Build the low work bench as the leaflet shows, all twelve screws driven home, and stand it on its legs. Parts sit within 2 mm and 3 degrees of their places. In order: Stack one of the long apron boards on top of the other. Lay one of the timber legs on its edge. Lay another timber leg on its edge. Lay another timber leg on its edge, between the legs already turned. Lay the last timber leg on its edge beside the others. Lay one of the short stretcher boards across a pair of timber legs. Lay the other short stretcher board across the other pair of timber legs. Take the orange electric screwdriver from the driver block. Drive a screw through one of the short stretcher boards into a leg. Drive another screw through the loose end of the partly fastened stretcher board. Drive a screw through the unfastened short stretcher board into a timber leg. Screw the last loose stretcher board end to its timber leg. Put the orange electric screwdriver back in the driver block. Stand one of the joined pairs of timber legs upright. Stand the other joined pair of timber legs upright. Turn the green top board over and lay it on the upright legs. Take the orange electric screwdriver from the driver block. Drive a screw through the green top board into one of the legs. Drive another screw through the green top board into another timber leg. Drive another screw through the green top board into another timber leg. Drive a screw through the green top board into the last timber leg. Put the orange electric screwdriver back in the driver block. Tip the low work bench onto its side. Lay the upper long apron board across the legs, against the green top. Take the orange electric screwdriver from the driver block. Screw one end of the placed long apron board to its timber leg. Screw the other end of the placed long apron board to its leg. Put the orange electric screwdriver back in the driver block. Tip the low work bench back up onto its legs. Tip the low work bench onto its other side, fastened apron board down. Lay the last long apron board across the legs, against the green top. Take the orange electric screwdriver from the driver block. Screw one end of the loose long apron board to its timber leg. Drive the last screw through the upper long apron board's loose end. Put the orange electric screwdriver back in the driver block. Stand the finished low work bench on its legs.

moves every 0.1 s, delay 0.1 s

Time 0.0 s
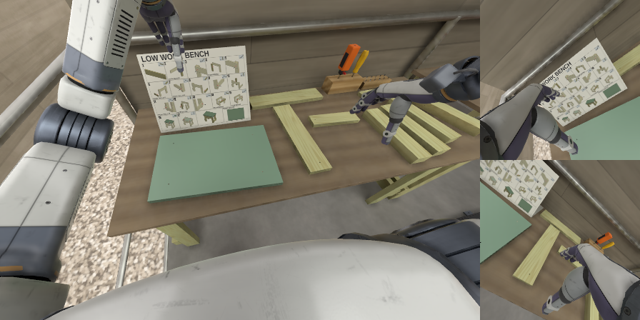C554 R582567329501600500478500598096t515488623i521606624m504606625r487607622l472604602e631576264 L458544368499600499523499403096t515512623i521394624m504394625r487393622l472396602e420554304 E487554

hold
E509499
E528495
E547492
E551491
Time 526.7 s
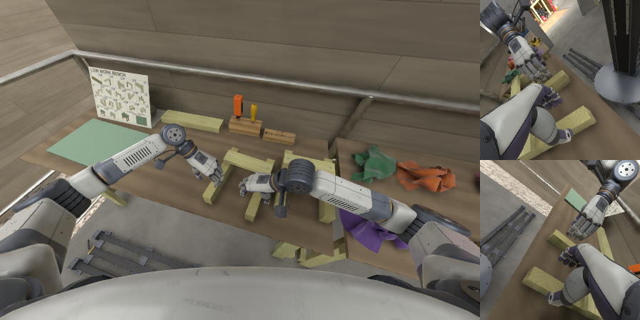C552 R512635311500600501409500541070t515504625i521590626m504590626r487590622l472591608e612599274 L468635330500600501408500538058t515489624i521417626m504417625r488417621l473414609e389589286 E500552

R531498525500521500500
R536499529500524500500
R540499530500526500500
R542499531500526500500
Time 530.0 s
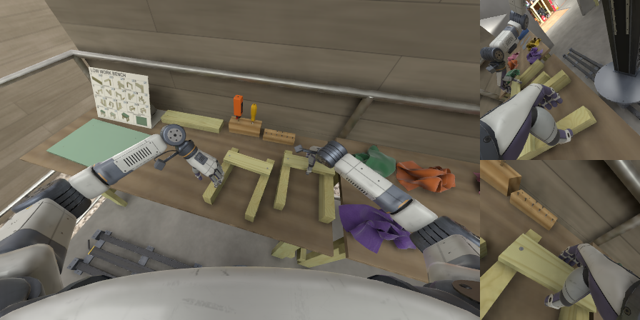C552 R578649361500600500530500595080t515499624i521594626m504594626r487595622l472595607e617598267 L467635330500600501408500538058t515489624i521417626m504417625r488417621l473414609e389589286 E500552

R500500499
hold
hold
Rt503515500i500487500m500485500
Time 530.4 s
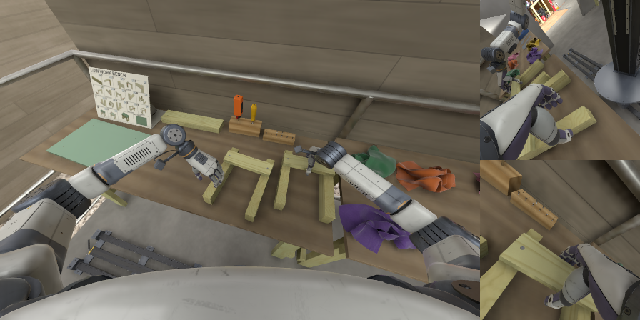C552 R578649361500600500530500595080t515499624i521594626m504594626r487595622l472595607e617598266 L468636330500600501408500538058t515489624i521417626m504417625r488417621l473414609e389589286 E500552

Rt504531500i500478500m500484501
Rt505539498i501478499m500482498
Rt506546489i499498500m500497499
Rt506548485i499484499m500486498
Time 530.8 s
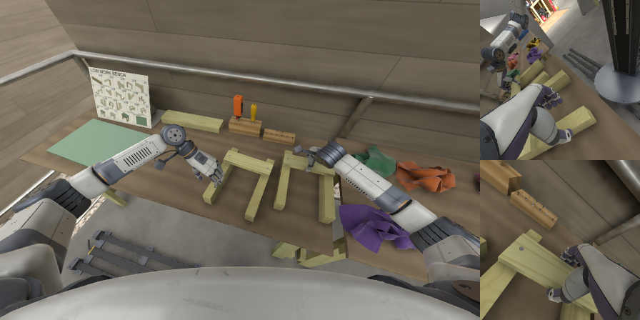C552 R578649361500600500530500595059t517511625i522585626m504585627r487595622l472595607e617598266 L468636330500600501408500538058t515489624i521417626m504417625r488417621l473414609e389589286 E500552

Rt505545486i499480499m500483499
Rt504539487i499474499m501477498
hold
hold
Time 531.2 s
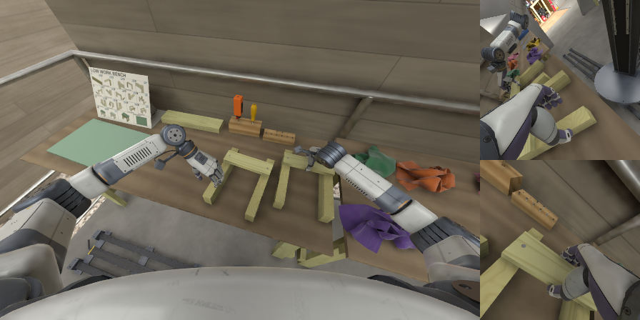C552 R578649361501600500530500595058t518517626i522590626m504590627r487595622l472595607e617598267 L468635330500600501408500538058t515489624i521417626m504417625r488417621l473414609e389589286 E500552

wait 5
R499501501
hold
hold
R499500500499500500500
R499499500497500501500
R500496501495501502500
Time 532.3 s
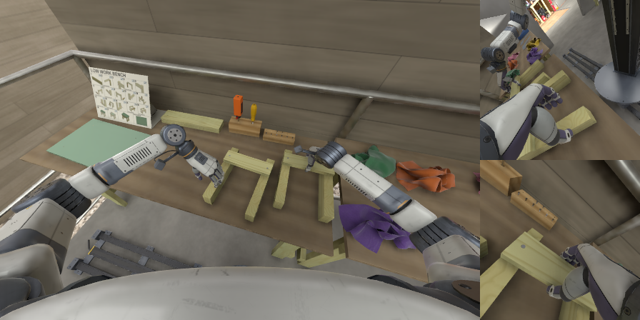C552 R578649361501600500530500595058t518517626i522589626m504589627r487595622l472595607e617598267 L467635330500600501408500538058t515489624i521417626m504417625r488417621l473414609e389589286 E500552

R500492502492502503500
R500489502490502504500
R500488502489503504500
R501487501489504504500
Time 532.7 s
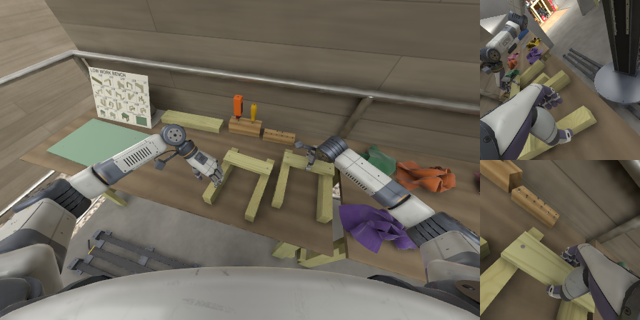C552 R578648361498600491531509595058t520516626i522589626m504589627r487595622l472595607e615597269 L467635330500600501408500538058t515489624i521417626m504417625r488417621l473414609e389589286 E500552

R501488500489505505500
R501489500489506505500
R501490499489506504500
R502488499490506504500
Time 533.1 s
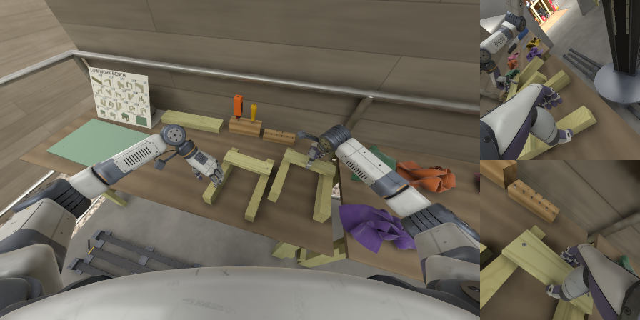C552 R578644361491597478536524590058t521516626i521589626m504588627r487595622l472595607e613596275 L467635330500600501408500538058t515489624i521417626m504417625r488417621l473414609e389589286 E500552

R501488500491505504500
R501491500493503503500
R500494501495502502500
hold
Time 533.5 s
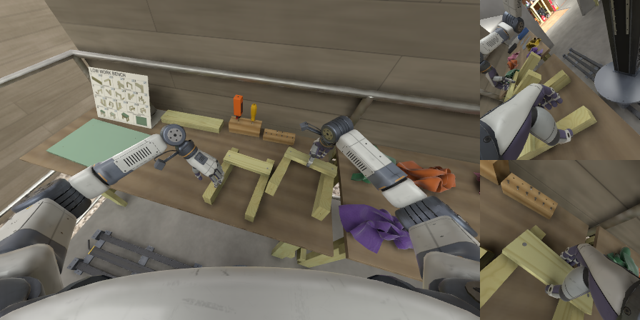C552 R578641361485594469541534584058t522516626i521589626m504588627r487595622l472595607e612595278 L467636330500600501408500538058t515489624i521417626m504417625r488417621l473414609e389589286 E500552

R500497500497500502500
hold
hold
hold
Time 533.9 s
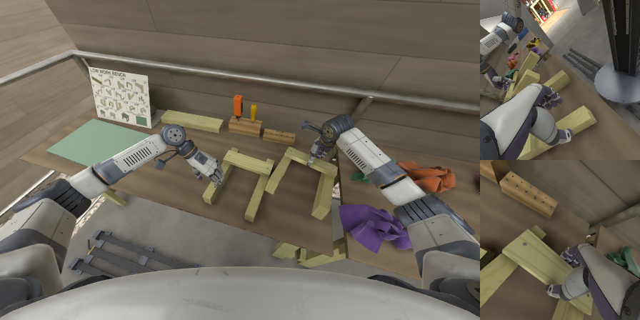C552 R579641361484593467541537583058t522516626i521589626m504588627r487595622l472595607e611594279 L467636330500600501408500538058t515489624i521417626m504417625r488417621l473414609e389589286 E500552

R499497500498500501500
hold
R500497499497502502500
R501496498496503503500
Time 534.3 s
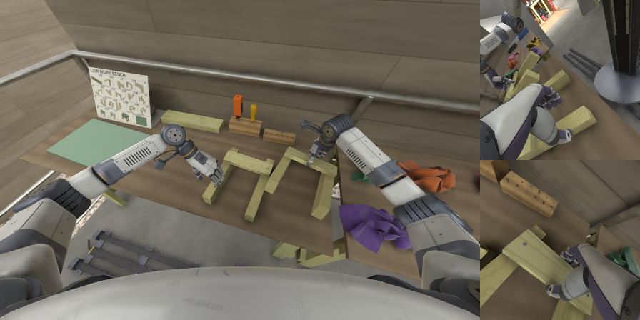C552 R578641361484593466541537583058t522516626i521589626m504588627r487595622l472595607e611594279 L467636330500600501408500538058t515489624i521417626m504417625r488417621l473414609e389589286 E500552

R501495497494506505500
R502495495491509506500
R503495494489512508500
R504494493487514509500
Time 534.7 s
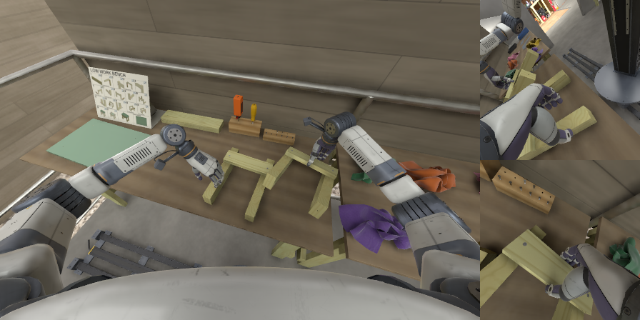C552 R579640359477590462546544577058t522516626i521589626m504588627r487595622l472595607e610594280 L467636330500600501408500538058t515489624i521417626m504417625r488417621l473414609e389589286 E500552

R504494493486515510500
R505494493487515510500
R505496492488515511500
R506497490488516512500
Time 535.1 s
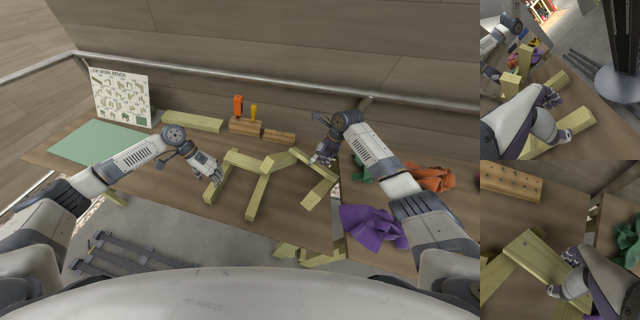C552 R580639356456578455554563556057t522517626i521590626m504589627r487595622l472595607e609594282 L467636330500600501408500538058t515489624i521417626m504417625r488417621l473414609e389589286 E500552

R506499489489516513500
R506499488491516513500
R505500487491516513500
R505500488492516513500
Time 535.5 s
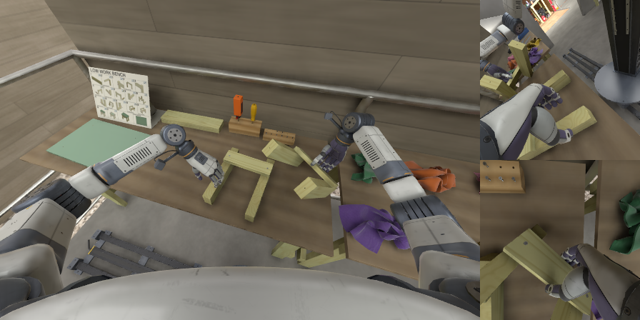C552 R581639353437565457553576537057t522517626i521590626m504589627r487595622l472595607e609596280 L467636330500600501408500538058t515489624i521417626m504417625r488417621l473414609e389589286 E500552

R505501488492516514500e507505483
R505502488493517514500
R505502487494517514500
R505503487496517514500
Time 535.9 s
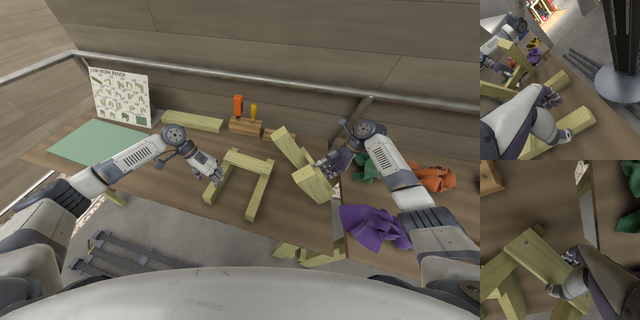C552 R583639348417547471545588515057t522517626i521590626m504589627r487595622l472595607e612598274 L467635330500600501408500538058t515489624i521417626m504417625r488417621l473414609e389589286 E500552

R505503486497517514500
R505504486498517514500
R504504486498517515500
R503505486499517515500
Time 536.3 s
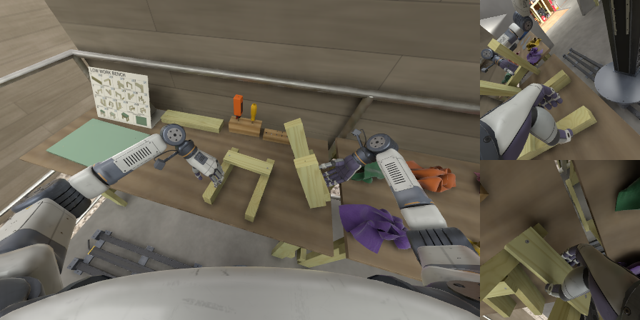C552 R585641343405531491531595503057t523518626i521591626m504589628r487595622l472595607e614602264 L467635330500600501408500538058t515489624i521417626m504417625r488417621l473414609e389589286 E500552

R503506486500517515500
R503508485500516515500
R503508486501515514500
R502507488501513512500
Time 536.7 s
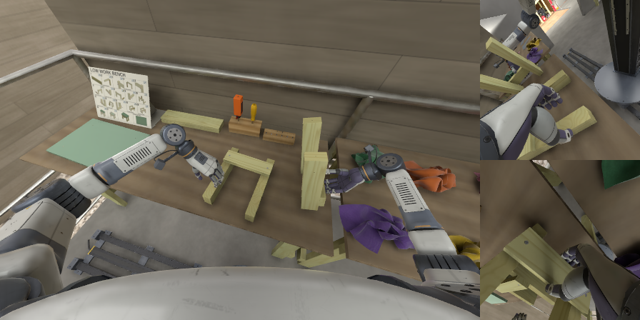C552 R586643339402512513512599497057t522518626i521591626m504590628r487595622l472595607e614607251 L467635330500600501408500538058t515489624i521417626m504417625r488417621l473414609e389589286 E500552

R501505491501510510500
R500503493501507507500
R500501496500504504500
hold
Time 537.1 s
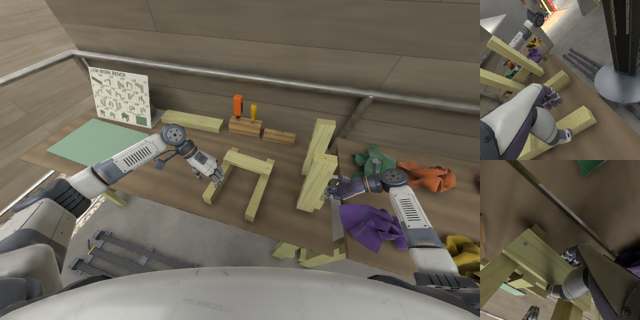C552 R587645336403501526501600498058t521518626i521591626m504590628r487595622l472595607e612611242 L467635330500600501408500538058t515489624i521417626m504417625r488417621l473414609e389589286 E500552

R499499499500500501500
R499499499501500501500
hold
R500498500
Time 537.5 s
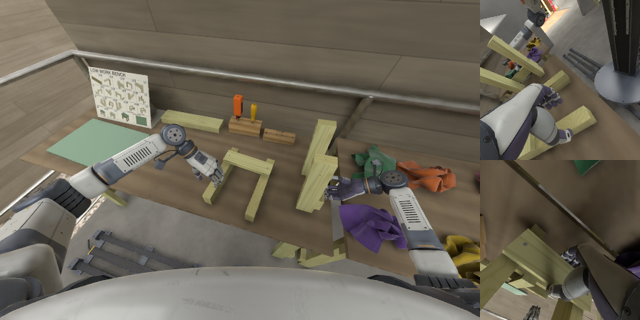C552 R587646336404500527500600499058t520518626i521591626m504590628r487595622l472595607e612612241 L467635330500600501408500538058t515489624i521417626m504417625r488417621l473414609e389589286 E500552

hold
hold
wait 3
R499497499501500501500
hold
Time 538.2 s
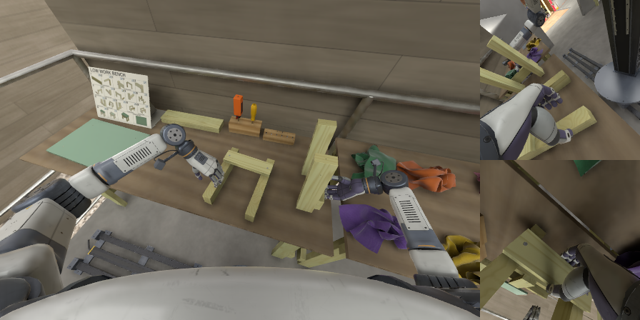C552 R587645336404500527500600499058t520518626i521591626m504590628r487595622l472595607e612612241 L467635330500600501408500538058t515489624i521417626m504417625r488417621l473414609e389589286 E500552

hold
hold
R499503500503497504500
R500508501506494507500
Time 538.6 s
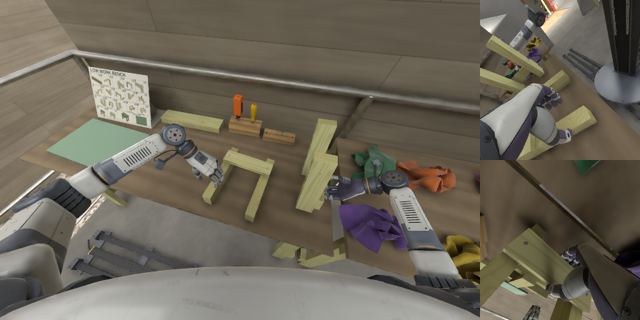C552 R586645336404500526500600500058t521518626i521591626m504590628r487595622l472595607e612612241 L467635330500600501408500538058t515489624i521417626m504417625r488417621l473414609e389589286 E500552

R500511502506494508500
R501511502505495507500
R499508501503497505500
R499505500
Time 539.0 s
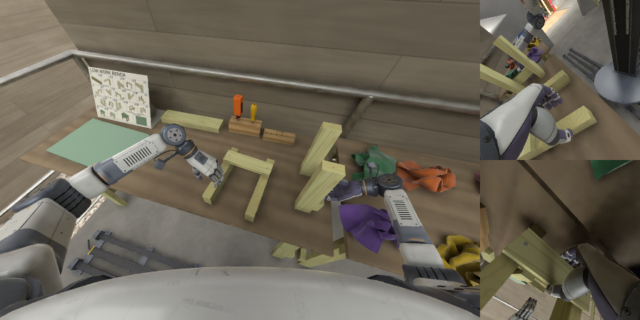C552 R587649336402489518490599507058t520517626i521590626m504590628r487595622l472595607e609614246 L467635330500600501408500538058t515489624i521417626m504417625r488417621l473414609e389589286 E500552

R499506499
R499506499
R499506499
hold
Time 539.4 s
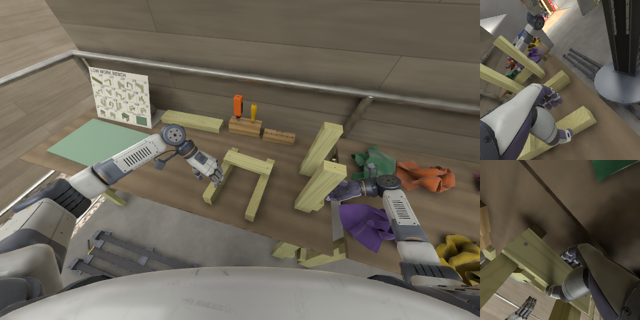C552 R587650337402488518489599509058t520515626i521588626m504587628r487595622l472595607e608614248 L468635330500600501408500538058t515489624i521417626m504417625r488417621l473414609e389589287 E500552

hold
R498504499499499500500
hold
hold
R499504499
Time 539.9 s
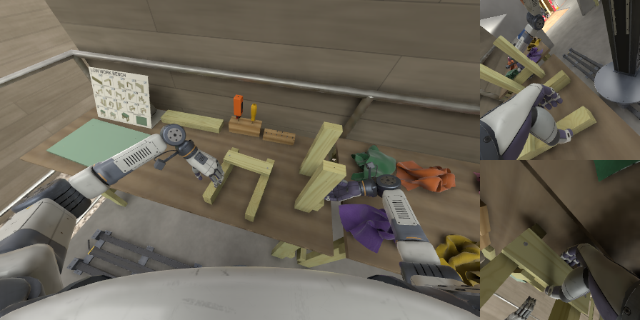C552 R587650337402488517490599509058t521514626i521588626m504587628r487595622l472595607e608614248 L468635330500600501408500538058t515489624i521417626m504417625r488417621l473414609e389589287 E500552

R499505499499500500500t500523496i500489500m500490499
R499504499t500499500i500499500m500499500
R498503500t500498500i500502500m500502500r500502500l500502499
R498502500t500497500i500505501m500505500r500505500l500504498
R499501500499500500500t499488498i500512499m500511499r500511500l500508496
Rt496483497i500512498m500509498r500510500
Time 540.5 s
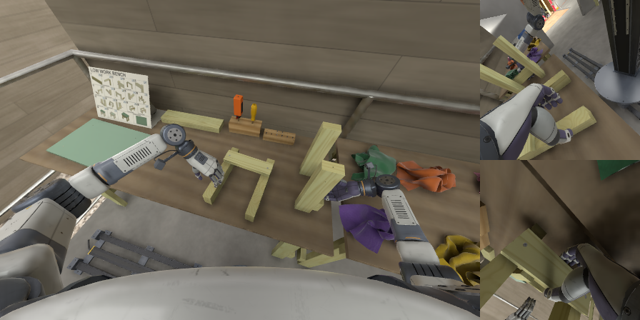C552 R586650337402489517490599508063t521510626i521589626m504588628r487596622l473596607e608614247 L468635330500600501408500538058t515489624i521417626m504417625r488417621l473414609e389589286 E500552

Rt495488498i500507499m500502498r500503500l499504498
R500500499t496497500i500499500r500496500l500498501
R502501499t498503501i500494500r500493500l500495503
R504501498i500494500m500501499r500492500l500494503
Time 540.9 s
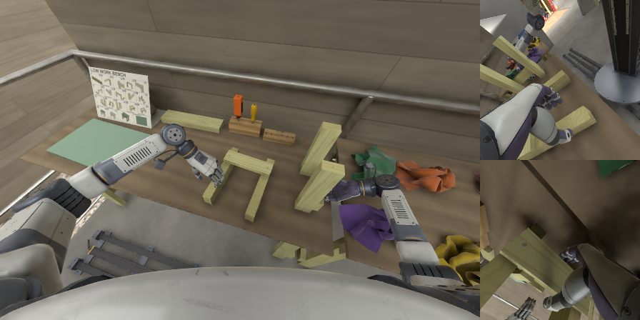C552 R586650337402489517490599508088t517495624i521602625m504594626r487605622l472603603e608614247 L468635330500600501408500538058t515489624i521417626m504417625r488417621l473414609e389589286 E500552

R508500498r500494500
R513499496t500501500
R519494495
R525487492
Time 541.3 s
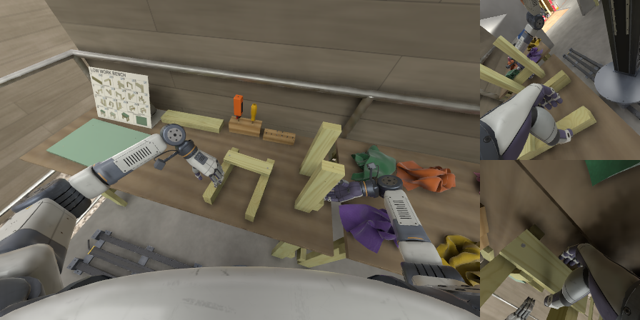C552 R588650336402489517490599508080t515498625i521595626m504593625r487596622l472595607e609613247 L468635330500600501408500538058t515489624i521417626m504417625r488417621l473414609e389589286 E500552

R534479488500499499500
R538472485501498498500i500496500
R532466488504496497500
R522461494507493494500
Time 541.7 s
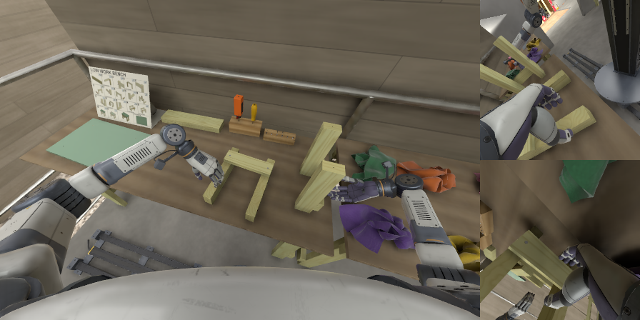C552 R598644332402489517491599508081t516499625i521595626m504594625r487595622l472595607e615609245 L468635330500600501408500538058t515489624i521417626m504417625r488417621l473414609e390589286 E500552

R513460498510489490500
R507462501513486487500
R504464502515485486500
R501464501515484486500
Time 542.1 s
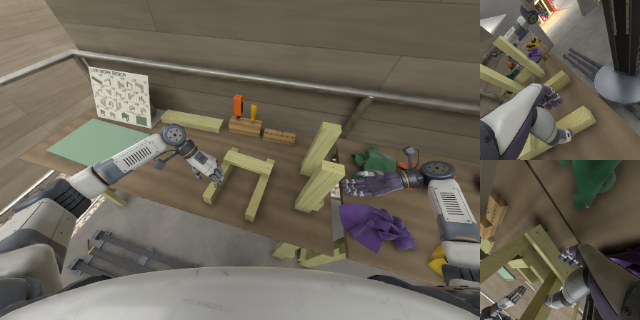C552 R606627329400501503502598520080t516499625i521594625m504595625r487595622l472595607e622601245 L468635330500600501408500538058t515489624i521417626m504417625r488417621l473414609e389589286 E500552

R499465500515484486500
R499462501515484485500e514478503
R499462502515485485500e518470501
R500462503515484485500e517469502
